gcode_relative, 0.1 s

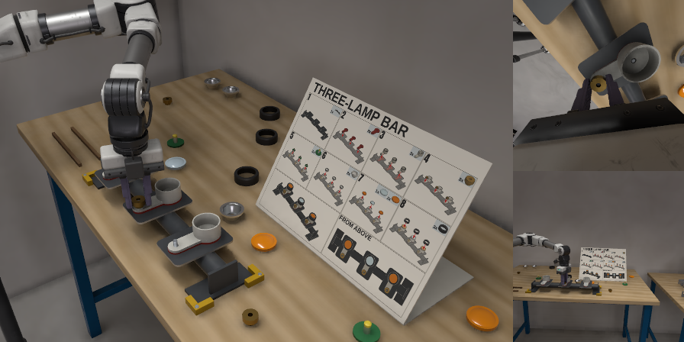R 398 -413 81, -1 1 -100, 94 -34 -1, 27. Base. Camera 67 -1261 711, 50 68 -54, 80 -60 -1

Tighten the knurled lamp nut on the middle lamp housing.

G91 G1 X0.0 Y0.0 Z0.0 A-0.2 B0.1 C0.0 S41.7
